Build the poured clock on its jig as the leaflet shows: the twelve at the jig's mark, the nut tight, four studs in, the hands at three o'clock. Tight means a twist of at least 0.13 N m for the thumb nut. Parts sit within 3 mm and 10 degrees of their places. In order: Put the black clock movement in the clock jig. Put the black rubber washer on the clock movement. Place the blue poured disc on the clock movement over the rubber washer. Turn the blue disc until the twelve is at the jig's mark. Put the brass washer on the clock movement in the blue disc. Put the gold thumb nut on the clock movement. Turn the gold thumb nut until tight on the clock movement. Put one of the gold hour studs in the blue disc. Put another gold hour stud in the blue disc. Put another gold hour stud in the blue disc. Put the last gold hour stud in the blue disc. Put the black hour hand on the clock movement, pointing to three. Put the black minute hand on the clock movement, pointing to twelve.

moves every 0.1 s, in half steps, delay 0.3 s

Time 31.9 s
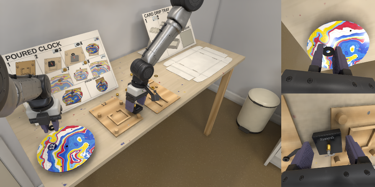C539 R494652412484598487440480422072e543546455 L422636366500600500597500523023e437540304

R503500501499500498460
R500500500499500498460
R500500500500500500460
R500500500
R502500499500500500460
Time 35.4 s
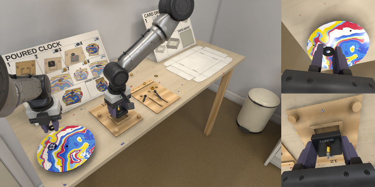C539 R478646399500600501428501431055e531549437 L422636366500600500597500523023e437540304

R498512501e489504504
R499512503e489504506
R501512502
R500512500
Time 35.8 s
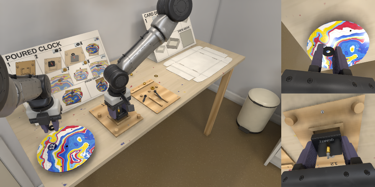C539 R478648399500600501428501431055e529550436 L422636366500600500597500523023e437540304

R500510500
R498508501
R500508500
R500506500
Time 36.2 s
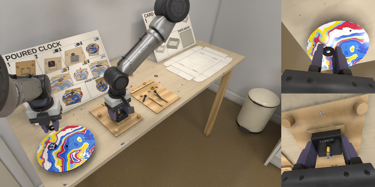C539 R478651399500600501428501431055e527550436 L422636366500600500597500523023e437540304

R498506501
hold
hold
hold
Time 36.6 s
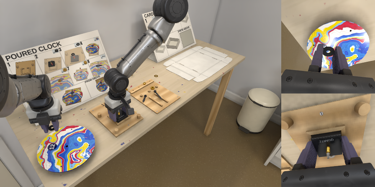C539 R478652399500600501428501431055e526551436 L422636366500600500597500523023e437540304

R498500501500500500500
hold
hold
hold
R500500500
hold
hold
hold
R500500500500500500514
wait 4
